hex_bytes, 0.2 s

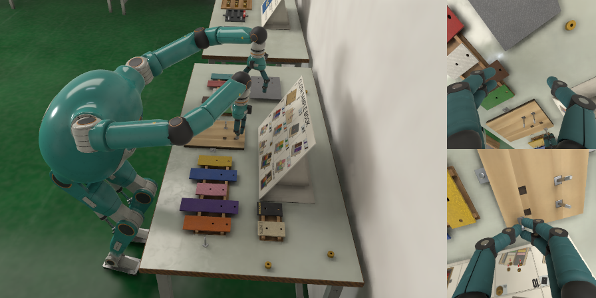R 69 894 1186, 0 100 7, 26 -7 96, 0, tips 0 -7 145, 12 8 147, -12 5 146. L 150 850 1469, 0 100 -1, 77 0 -64, 86, tips 0 52 146, 12 -51 147, -12 -51 147. Base. Camera 1813, 1 64 77, 100 -1 0

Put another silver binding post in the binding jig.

82D85084A800800800FFF8008008008008008008008008009417BB81B81181068540680082E8018007D38018007D6801800800800
